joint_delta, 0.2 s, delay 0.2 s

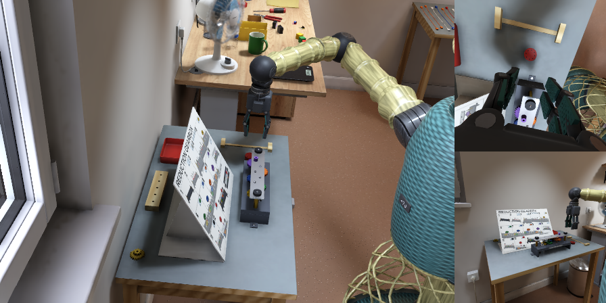R joints 153 84 37 125 -80 -95 149, 526 -465 151, 0 1 -100, -93 36 0, 52. Torso joints 454. Camera 1021 1069 1123, -21 -81 -55, -98 21 7

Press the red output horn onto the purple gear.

R474564465487414512400500
